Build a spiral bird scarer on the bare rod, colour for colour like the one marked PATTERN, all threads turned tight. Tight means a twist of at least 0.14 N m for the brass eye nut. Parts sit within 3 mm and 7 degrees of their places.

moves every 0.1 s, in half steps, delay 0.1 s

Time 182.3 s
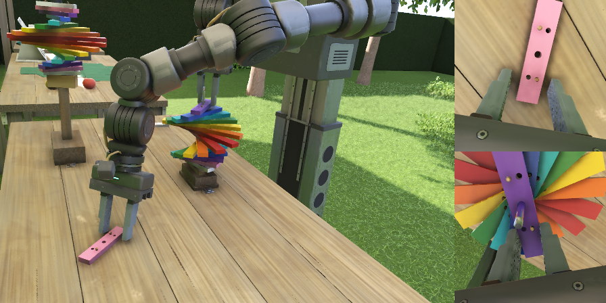C521 R490557480500600500403500522023e446458511 L453605401491597476406500534042e512508429

hold
R500500500500500500519 L500498500500500500460
L500500500500500500460
L500500500500500500463
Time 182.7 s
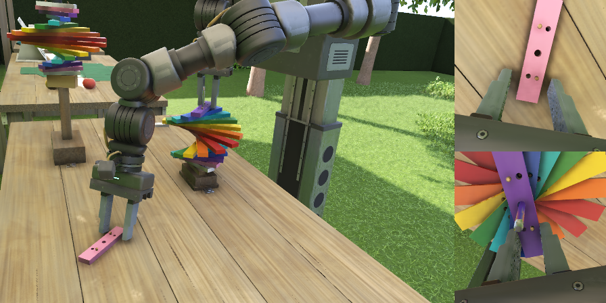C521 R490558480500600500403500522023e446459511 L453605401491597476406500534030e512508429

hold
hold
hold
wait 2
R500488502 L500492500
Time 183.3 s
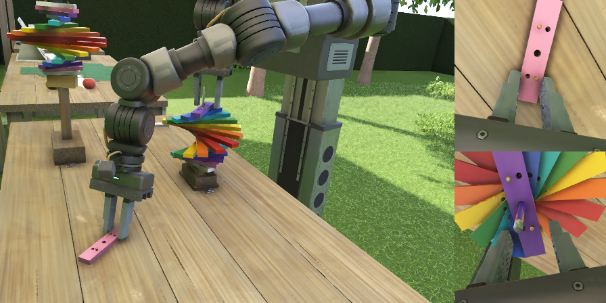C521 R490558480500600500403500522042e446459511 L453605401491597476406500534023e512508429

R498478506500502500500 L500480500
R492472524500506500500 L500462500500508502500
R482476550502512498500 L500448502500520502500
R464490582506520498500 L502436506500536500500
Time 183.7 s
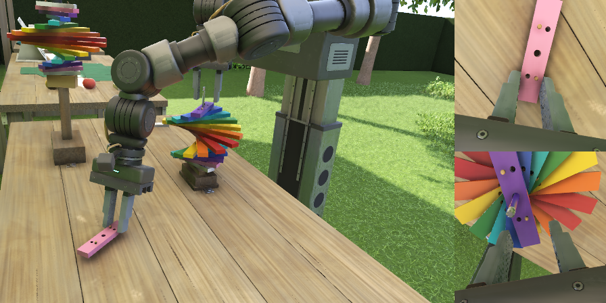C521 R488553484500600501404500526042e443455515 L453599401489597477408499540023e514502425

R445506604508528498500 L502428514500552500500
R427520612508532498500e422510580 L504420522500562500500
R417526608508532496500e418518594 L510416530500568500500
R407532598508532496500e415528606 L514416536500572498500
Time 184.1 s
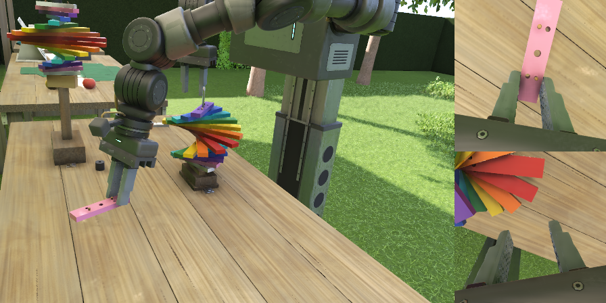C521 R475556505503600505411500546042e428457530 L454584405481596482431500573023e521486416

R402536589508534496500e417538616 L518418542500572498500e540414478
R400538587508532496500e425540624 L520422546502572498500e540418484
R404540591506532496500e435542632 L522424552502572500500e544434480
R413540600506530496500e447542636 L526428556502572500500e544450482
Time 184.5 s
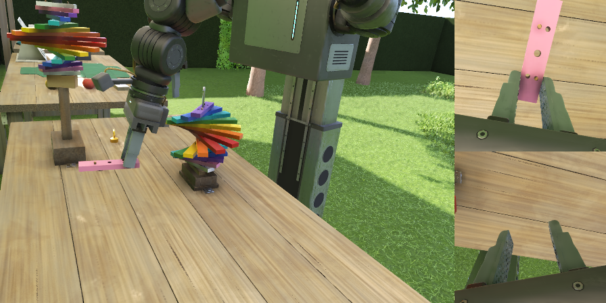C521 R455563523508599509424501565042e412465556 L458568414475597493475500597023e530470412

R425540606506528496500e461542640 L528432558500572500500e540452486
R437544614506528496500e473546642 L532434560500572500500
R447548620504528496500e487548644 L532436564500572500500
R461552622504528496500e497560648 L532440568502572498500
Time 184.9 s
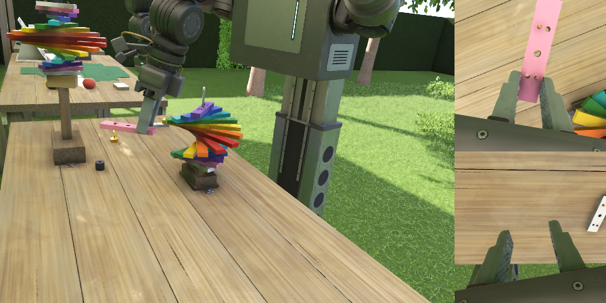C521 R443571543513599510436500577042e407472577 L463556424474596504518501598023e536462410

R471554622504528496500e509570654 L534444570502572498500
R473560618504528494500 L538448572500572498500
R473564606504528494500 L540454574500570500500
R474562586504524496500e531550598 L542460576500570500500
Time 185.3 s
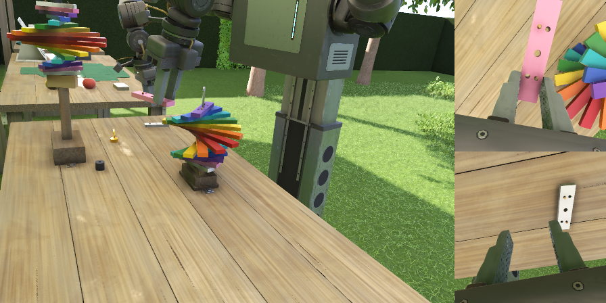C521 R437584569520598509455501589042e410487614 L471544440480597517568501573023e541450413

R476556564504520498500e528544570 L542464576502570498500e504476512
R480542540502514498500 L540474574502568498500e496464526
R486526522500510498500 L538484568500562498500
R492512510 L532492556500552500500
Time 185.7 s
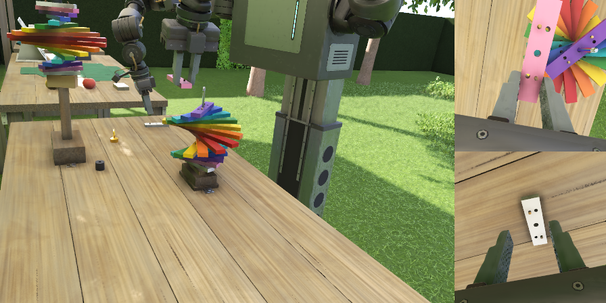C521 R432593579523597508465500594042e415494624 L479538455491597524594500534023e540443418

R498504504 L528498546500540500500
L520502530502526500500
L512504518502516500500
L504502508500508500500
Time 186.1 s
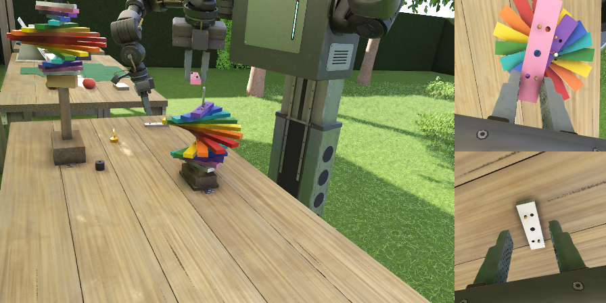C521 R432594580523597508465500594042e415494625 L484538462496597526599500514023e539441420

hold
hold
hold
hold
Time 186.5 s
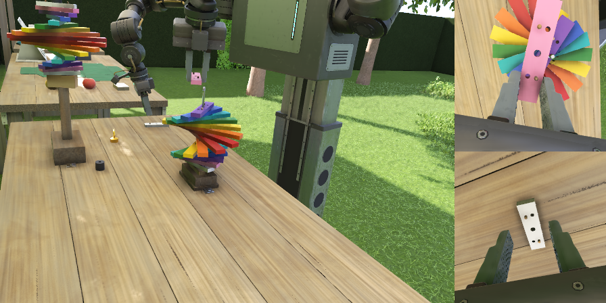C521 R432594580523597508465500594042e415494625 L484538463497597525599500512023e539441421

R500512498 L520504502
R498524500 L536510504502498500500
R500530500e498524492 L534514504
R500528500e498524492 L518516502
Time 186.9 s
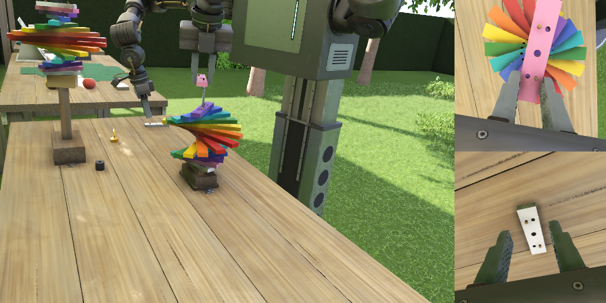C521 R432598580523597508465500594042e415496624 L489540463496596526599501513023e541442418

R500528500e498520492 L506518500500500498500
R498528500e498518492 L500524500
R500522500 L498536500
R500516500 L500548500
